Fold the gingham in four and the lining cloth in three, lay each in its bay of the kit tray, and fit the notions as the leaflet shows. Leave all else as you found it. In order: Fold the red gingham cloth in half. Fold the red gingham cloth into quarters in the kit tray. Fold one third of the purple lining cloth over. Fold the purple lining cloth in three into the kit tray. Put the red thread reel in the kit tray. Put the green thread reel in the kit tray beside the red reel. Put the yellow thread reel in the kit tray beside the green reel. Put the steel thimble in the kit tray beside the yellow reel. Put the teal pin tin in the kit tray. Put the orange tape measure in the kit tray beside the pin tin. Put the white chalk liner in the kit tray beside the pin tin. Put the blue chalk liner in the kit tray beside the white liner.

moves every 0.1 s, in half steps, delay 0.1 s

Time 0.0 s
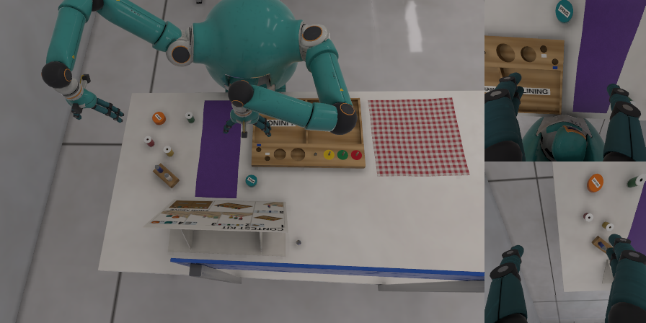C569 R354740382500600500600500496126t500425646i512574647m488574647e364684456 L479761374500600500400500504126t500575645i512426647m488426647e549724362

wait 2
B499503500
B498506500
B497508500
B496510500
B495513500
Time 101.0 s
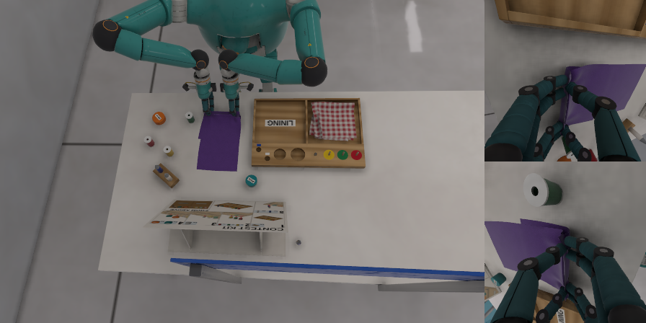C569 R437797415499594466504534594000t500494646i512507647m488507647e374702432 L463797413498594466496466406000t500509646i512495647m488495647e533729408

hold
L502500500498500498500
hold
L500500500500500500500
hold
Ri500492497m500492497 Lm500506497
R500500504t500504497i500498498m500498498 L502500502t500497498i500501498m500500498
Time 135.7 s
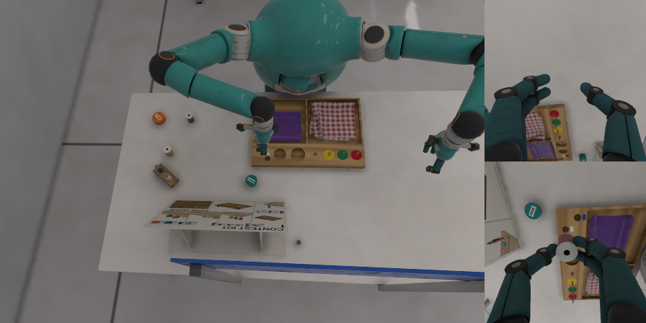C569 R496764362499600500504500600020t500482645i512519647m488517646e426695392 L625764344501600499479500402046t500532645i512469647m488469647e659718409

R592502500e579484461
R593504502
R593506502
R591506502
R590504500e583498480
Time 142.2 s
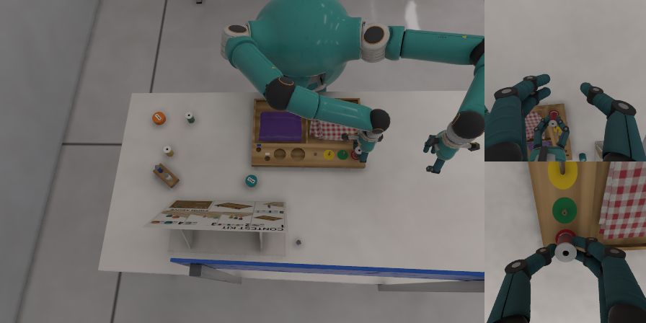C569 R578790363500600500504500600019t500481646i512518646m488517646e507711378 L625763344501600499479500402046t500532645i512469647m488469647e659719409

hold
hold
R500506500t500519492i500483493m500489496
R500510500t500522490i500481492m500486495
R500510500t500523489i500480491m500485494
R500510500
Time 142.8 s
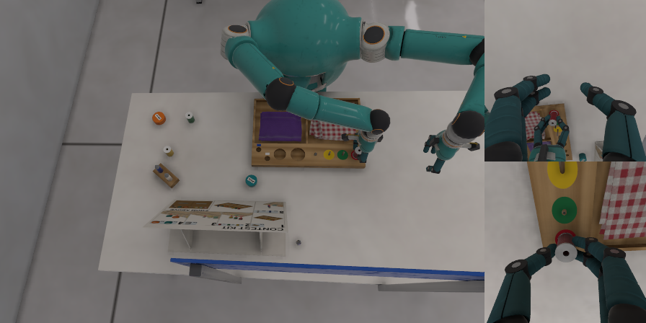C569 R578791363500600500504500600018t500482645i512518646m488516646e507712378 L625763344501600499479500402046t500532645i512469647m488469647e659719409

R500512500t500522490
R500512500
R500512500
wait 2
R500508500
R502502500
R500498500
R500496500
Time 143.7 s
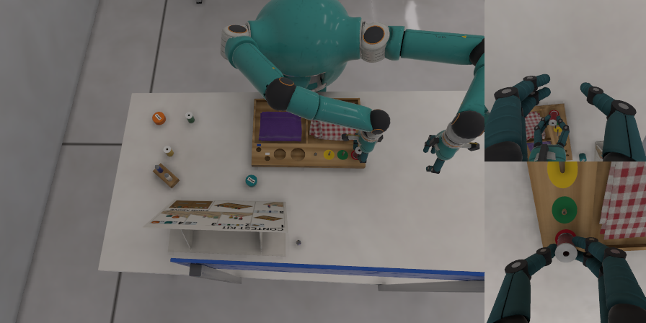C569 R578791363500600500504500600018t500482645i512518645m488516646e507712378 L625764344501600499479500402046t500532645i512469647m488469647e659719409

R500494498
Rt500517493i500484494m500490497
Rt500515494m500491497
R500500500
hold
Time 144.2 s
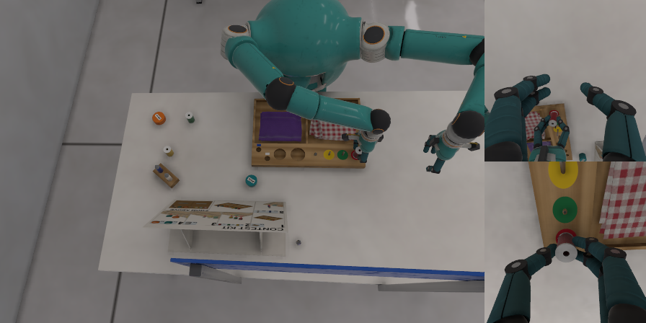C569 R578790363500600500504500600019t500481645i512518646m488517646e507712378 L625763344501600499479500402046t500532645i512469647m488469647e659719409

R500504500
R500508500
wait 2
Rt500513496i500488496m500492498
Rt500504499i500496499m500497499
Rt500499500i500501500m500501500
Rt500498500i500502500m500502500
Rt500497500i500503500m500503500
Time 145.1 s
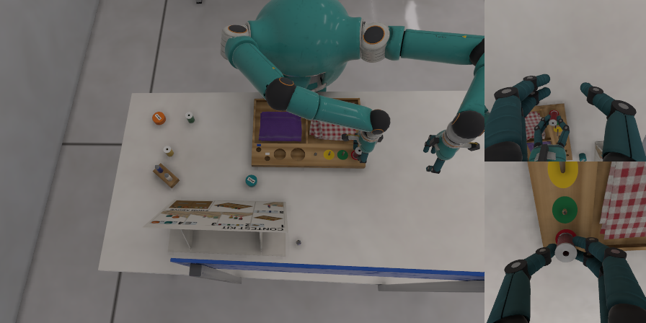C569 R578791363500600500504500600021t500480646i512519646m488517646e507712378 L625763344501600499479500402046t500532645i512469647m488469647e659719409

Rt500496500i500504500m500504500
Rt500488499i500513500m500514500
Ri500511500
Rt500492500
Ri500503500
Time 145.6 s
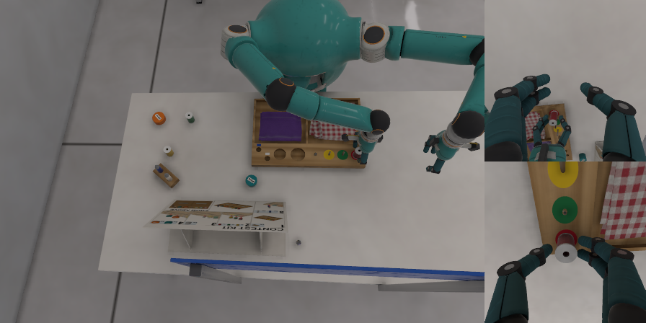C569 R578791363500600500504500600042t500469645i512530646m488529647e507712378 L625763344501600499479500402046t500532645i512469647m488469647e659719409

hold
Rt500499500
hold
R500490502
R500480502
R500468500
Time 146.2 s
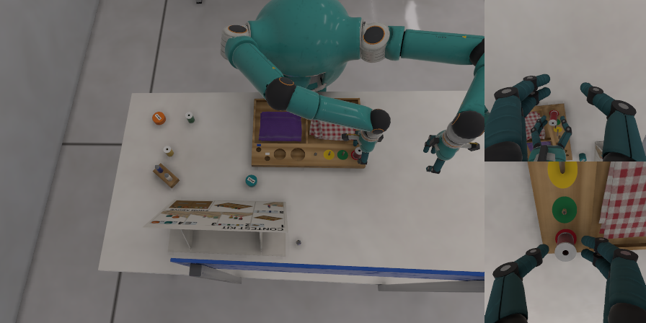C569 R578789363500600500504500600050t500466645i512532646m488533646e507712378 L625763344501600499479500402046t500532645i512469647m488469647e659719409

R500460500
R500454500
R500454500
R500470498
hold
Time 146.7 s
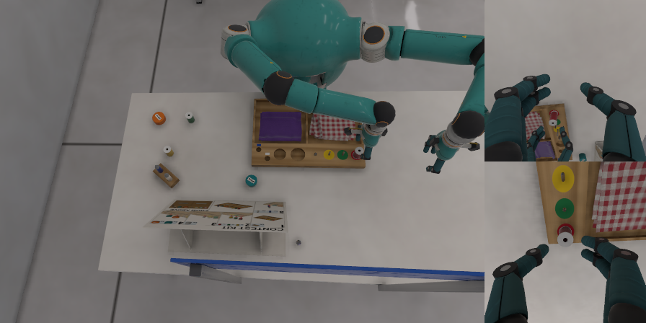C569 R578778363500600500504500600050t500466645i512532646m488533646e506707379 L625763344501600499479500402046t500532645i512469647m488469647e659719409

R500500500
hold
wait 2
R480488500
R456474498
R436462498
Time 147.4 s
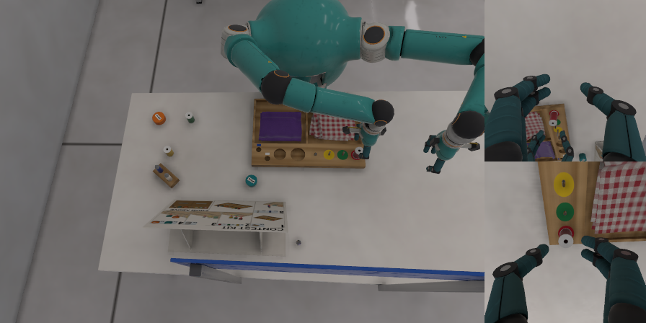C569 R575776363500600500504500600050t500466645i512532646m488533646e504705379 L625764344501600499479500402046t500532645i512469647m488469647e659719409

R422458501
R412468504
R406482505e409466496
R402490503
R402492503
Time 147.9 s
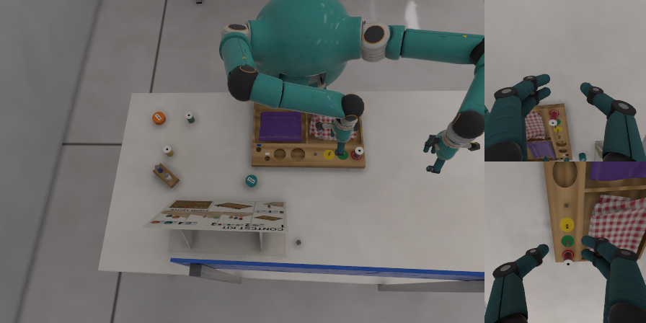C569 R552768363501600499504501600050t500466645i512532646m488533646e482695377 L625763344501600499479499402046t500532645i512469647m488469647e659718410

R402496505
R404494507
R404494509
R405496511e412492526
R405498511
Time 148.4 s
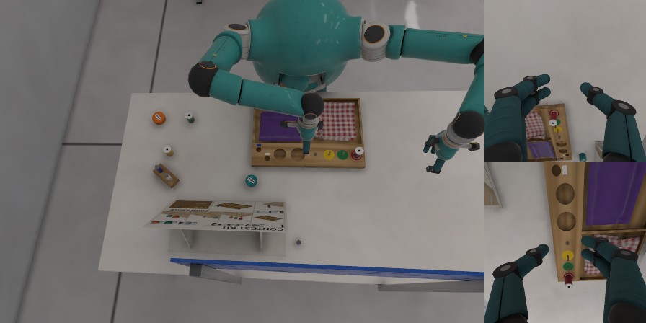C569 R525767365501600500504500600050t500466645i512532646m488533646e456692379 L625763344501600499479500402046t500532645i512469647m488469647e659718410

R405498511
R403500513
R403500513
R403498513
R405498515e423514557
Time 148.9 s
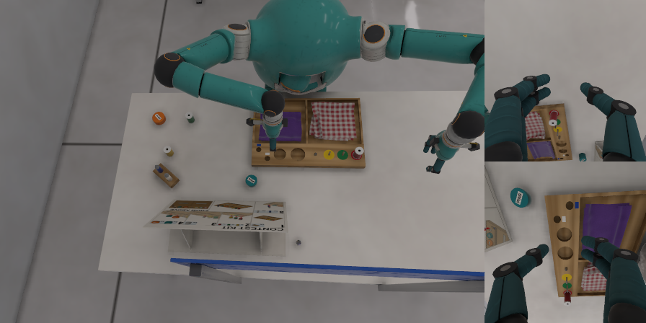C569 R498766368501600500504500600050t500466645i512532646m488533646e430693390 L625764344501600499479499402046t500532645i512469647m488469647e659718410

R407500514
R407502516
R406502523
R406502529
R409504536
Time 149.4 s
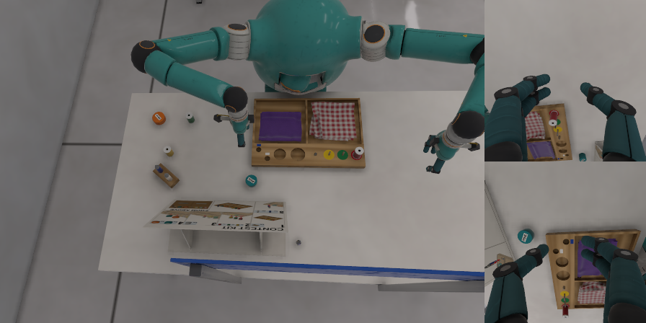C569 R472766373501600500504500600050t500466645i512532646m488533646e409700408 L625764344501600499479500402046t500532645i512469647m488469647e659718410

R414506544
R418508550
R419510554
R419512556
R419512556e479562604
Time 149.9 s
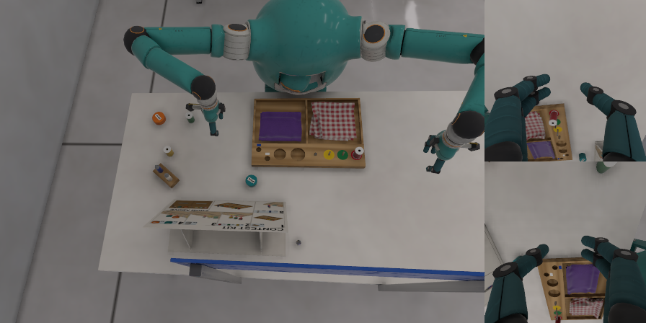C569 R448769386501600500504500600050t500466645i512532646m488533646e394713434 L625764344501600499479499402046t500532645i512469647m488469647e659718410

R423516555
R427520555e501552604
R425524557
R429526555e523528602
R442536543e526510584
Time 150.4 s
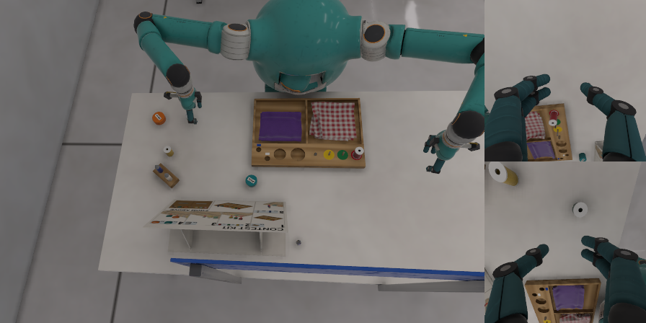C569 R427774402501600500504500600050t500466645i512532646m488533646e392729464 L625764344501600499479499402046t500532645i512469647m488469647e659717410

R453546532e526494564
R470540521
R481530514
R491514507
hold
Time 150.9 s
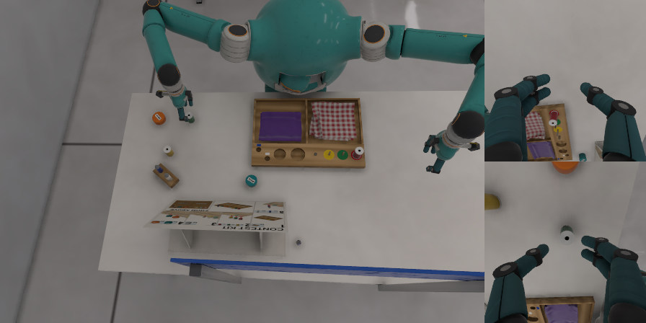C569 R418784409500600500504500600050t500466645i512532646m488533646e398729480 L625763344501600499479500402046t500532645i512469647m488469647e659718410

hold
R502500498
R502502498
R502510500
R500522500
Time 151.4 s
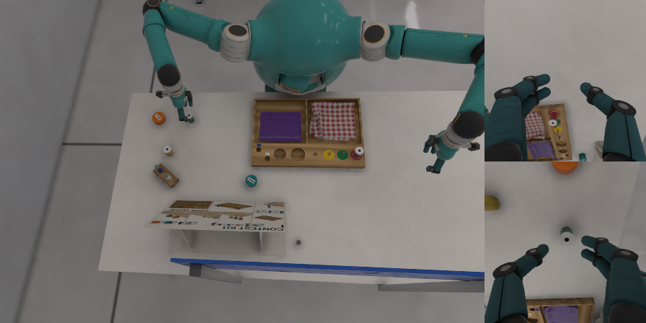C569 R418784409500600500504500600050t500466645i512532646m488533646e398729481 L625763344501600499479500402046t500532645i512469647m488469647e659718410

R500532500
R502538500
R502536500
R502530500
R502522502
